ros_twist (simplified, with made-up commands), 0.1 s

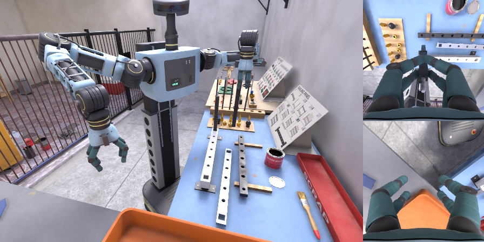R 272 -458 230, 0 0 -100, 18 98 0, 59, tips 19 -38 131, 19 37 131, -19 37 131, -19 -37 131. L 324 232 344, 0 0 -100, 56 -83 0, 0, tips 19 7 128, 19 -4 127, -19 -15 130, -19 15 130. Base. Camera 784 -570 618, -67 57 -47, 66 75 -3

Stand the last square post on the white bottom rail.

right_twist: {linear: {x: -0.002, y: -0.004, z: -0.001}, angular: {x: 0.00, y: 0.00, z: 0.00}}
right_gripper: {position: 0.059}
right_thumb: {thumb_x: 0.000, thumb_y: 0.000, thumb_z: 0.000}
right_index: {index_x: 0.000, index_y: 0.000, index_z: 0.000}
right_middle: {middle_x: 0.000, middle_y: 0.000, middle_z: 0.000}
right_ring: {ring_x: 0.000, ring_y: 0.000, ring_z: 0.000}
left_twist: {linear: {x: 0.068, y: -0.242, z: -0.002}, angular: {x: 0.00, y: 0.00, z: 0.00}}
left_gripper: {position: 0.000}
left_thumb: {thumb_x: 0.000, thumb_y: 0.000, thumb_z: 0.000}
left_index: {index_x: 0.000, index_y: 0.000, index_z: 0.000}
left_middle: {middle_x: 0.000, middle_y: 0.000, middle_z: 0.000}
left_ring: {ring_x: 0.000, ring_y: 0.000, ring_z: 0.000}
cmd_vel: {linear: {x: 0.000, y: 0.000}, angular: {z: 0.00}}
